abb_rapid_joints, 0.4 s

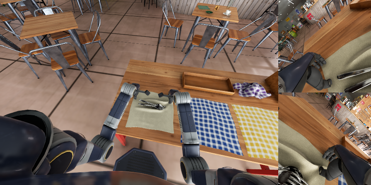R joints -5 14 -8 88 -7 -66 15, 534 -126 14, 1 0 -100, 100 0 1, 33, tips 16 28 123, 21 74 125, 4 77 124, -12 76 122, -27 78 109. L joints -13 14 1 89 -9 -66 13, 535 122 15, 2 0 -100, -100 0 -2, 54, tips 15 -14 124, 21 -82 125, 4 -84 125, -12 -79 122, -27 -81 109. Torso joints 590. Base. Head 12 54. Camera 104 14 661, 57 12 -81, 20 -98 0
T_ROB_R: MoveAbsJ [-5.0,14.4,-8.3,88.5,-7.1,-65.9,14.5], vmax, fine, tool0;
T_ROB_R: g_MoveTo 33.1;
T_ROB_R: Set_thumb [16.4,27.6,122.7];
T_ROB_R: Set_index [21.2,74.4,124.7];
T_ROB_R: Set_middle [3.9,76.8,124.4];
T_ROB_R: Set_ring [-12.2,76.4,121.7];
T_ROB_R: Set_little [-27.3,78.2,109.3];
T_ROB_L: MoveAbsJ [-13.2,14.4,1.0,88.6,-8.6,-65.6,13.0], vmax, fine, tool0;
T_ROB_L: g_MoveTo 54.2;
T_ROB_L: Set_thumb [15.1,-13.8,124.4];
T_ROB_L: Set_index [21.0,-82.1,125.4];
T_ROB_L: Set_middle [4.1,-83.7,125.1];
T_ROB_L: Set_ring [-12.4,-79.4,122.0];
T_ROB_L: Set_little [-27.3,-81.3,108.9];
Set_torso [589.8];
Set_base [0.0,0.0,0.0];
Set_head [11.5,54.4];

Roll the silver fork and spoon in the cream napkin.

T_ROB_R: MoveAbsJ [-5.1,13.8,-8.4,89.1,-7.2,-65.9,14.7], vmax, fine, tool0;
T_ROB_R: g_MoveTo 45.7;
T_ROB_R: Set_thumb [14.8,15.5,125.0];
T_ROB_R: Set_index [21.2,77.6,125.5];
T_ROB_R: Set_middle [3.9,76.8,125.4];
T_ROB_R: Set_ring [-12.4,78.1,121.7];
T_ROB_R: Set_little [-27.5,80.0,109.3];
T_ROB_L: MoveAbsJ [-13.2,13.7,1.0,89.1,-8.6,-65.5,13.0], vmax, fine, tool0;
T_ROB_L: g_MoveTo 47.6;
T_ROB_L: Set_thumb [15.1,-15.7,124.4];
T_ROB_L: Set_index [21.0,-78.1,125.4];
T_ROB_L: Set_middle [4.1,-77.9,125.1];
T_ROB_L: Set_ring [-12.4,-77.4,122.0];
T_ROB_L: Set_little [-27.3,-79.3,108.9];
Set_base [0.1,-0.1,0.0];
Set_head [11.4,54.4];
